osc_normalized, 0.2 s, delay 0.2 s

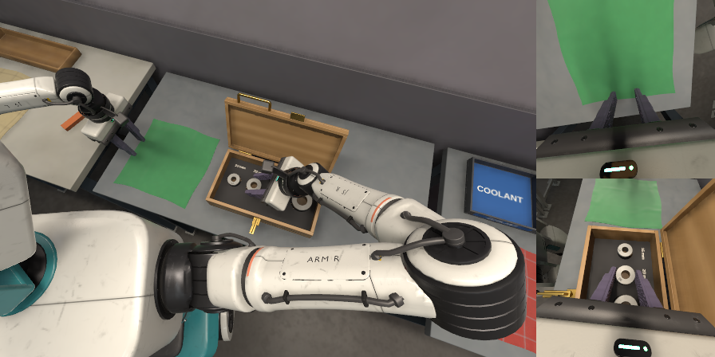R 291 -294 38, 30 53 -80, 87 -49 1, 44. L 453 69 41, 0 0 -100, -91 41 0, 42. Base. Camera 40 -325 725, 36 -1 -93, -8 -100 -1

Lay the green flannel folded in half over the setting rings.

[0.000, 0.000, 0.000, 0.000, 0.000, 0.000, 0.09, 0.000, 0.000, 0.000, 0.000, 0.000, 0.000, 0.34, 0.000, 0.000, 0.000]
